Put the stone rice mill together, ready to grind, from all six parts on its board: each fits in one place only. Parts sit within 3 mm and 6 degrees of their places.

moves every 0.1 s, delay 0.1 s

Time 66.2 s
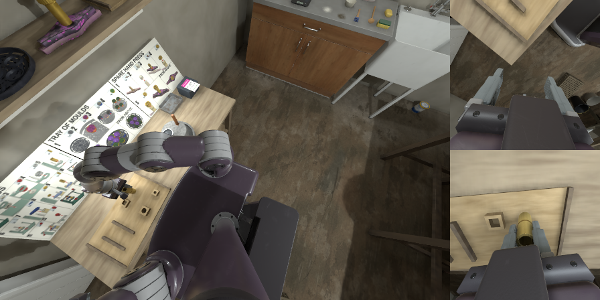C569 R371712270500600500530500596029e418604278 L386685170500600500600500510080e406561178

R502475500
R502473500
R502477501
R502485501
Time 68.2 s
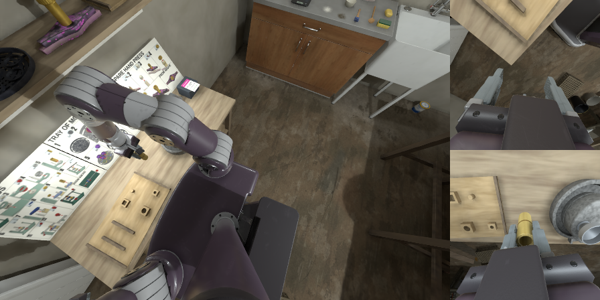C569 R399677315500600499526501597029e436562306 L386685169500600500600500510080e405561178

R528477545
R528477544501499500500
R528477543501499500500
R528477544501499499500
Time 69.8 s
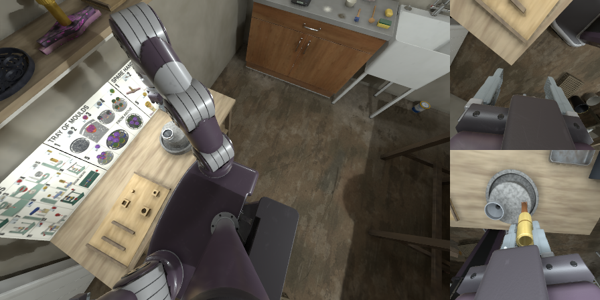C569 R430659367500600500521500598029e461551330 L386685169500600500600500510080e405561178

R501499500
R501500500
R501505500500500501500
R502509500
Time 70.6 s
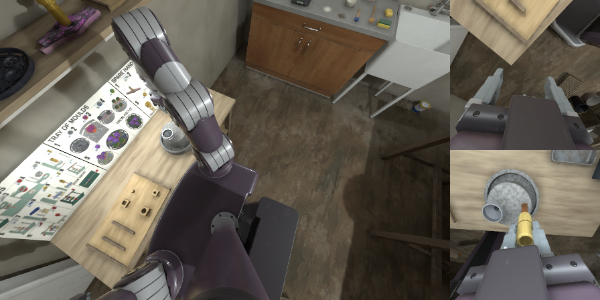C569 R430665367500600500521500598029e459555332 L386685169500600500600500510080e405561178

R502524500
R501528500
R501528499
R502527499
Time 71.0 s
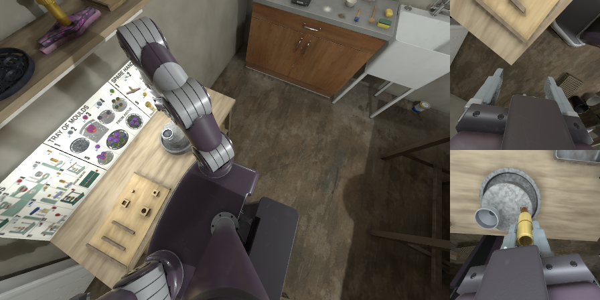C569 R431676367500600500521500598029e456562336 L386685169500600500600500510080e405561178

R502525499
R501522500
R501514500
R501507499
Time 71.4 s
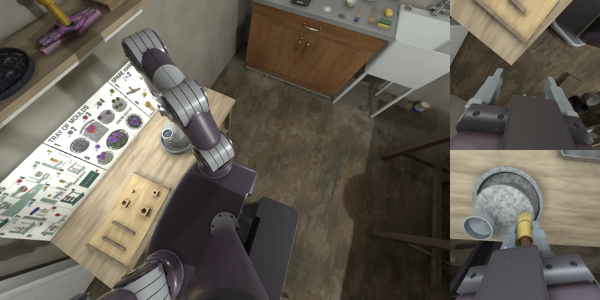C569 R431686367500600500521500598029e454568339 L386685169500600500600500510080e405561178

R501502500
hold
hold
R500502499
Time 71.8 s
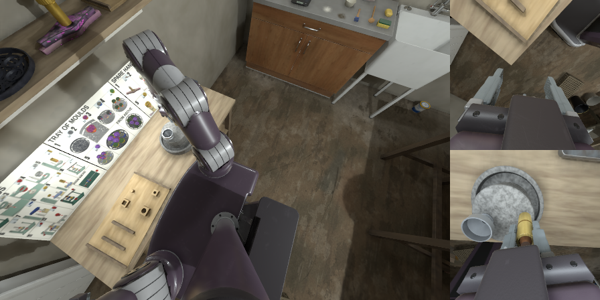C569 R431686367500600500521500598029e453569340 L386685169500600500600500510080e405562178

R499501499
hold
R499501499500501501517
hold
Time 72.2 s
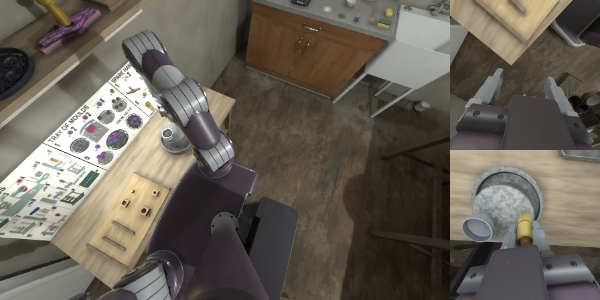C569 R430686367500600500521500598043e453569339 L386685169500600500600500510080e405561178

hold
R501499500
R502498500
R502491499
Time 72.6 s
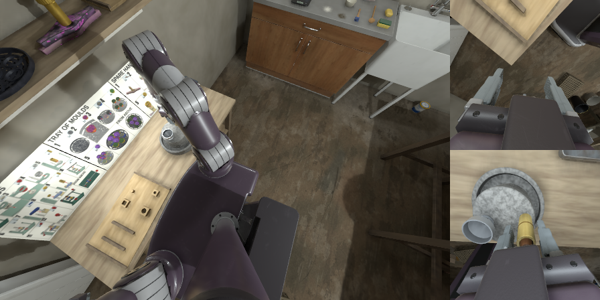C569 R430686367499600500521500598046e453569339 L386685169500600500600500510080e405561178

R501482499
R501469499
R504460497
R515461491
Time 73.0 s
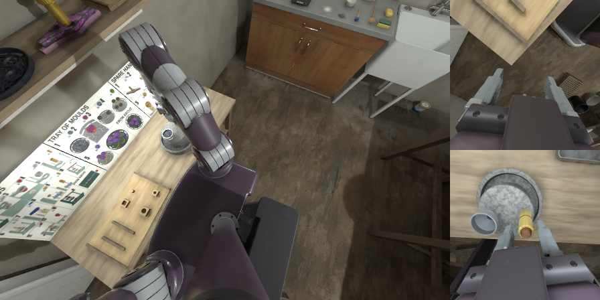C569 R431675366499600501521500598046e457560335 L386685169500600500600500510080e405561178

R527469486
R528481486
R521490490
R512496495
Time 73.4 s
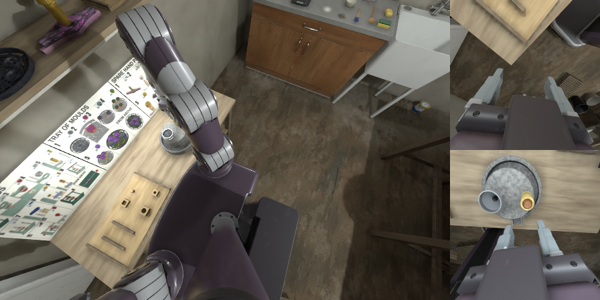C569 R440666361499600501522499598046e464551330 L386685169500600500600500510080e405561178

hold
hold
hold
hold
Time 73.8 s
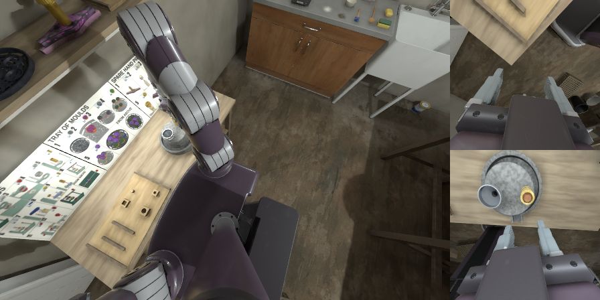C569 R441665361499600500521500598046e465550329 L386685169500600500600500510080e405561178

hold
hold
hold
hold
hold
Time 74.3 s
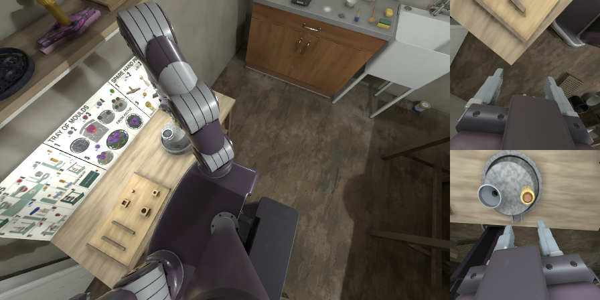C569 R441665361499600500521500598046e465551329 L386685169500600500600500510080e405561178

hold
hold
hold
hold
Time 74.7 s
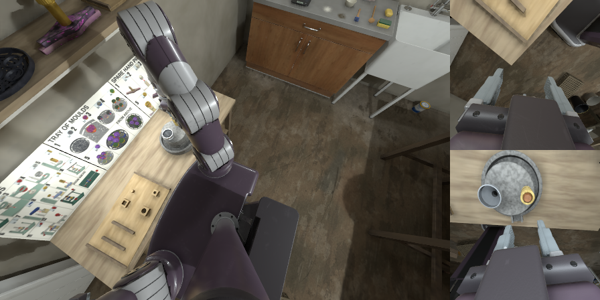C569 R441665361499600500521500598046e465551329 L386685169500600500600500510080e405561178

done
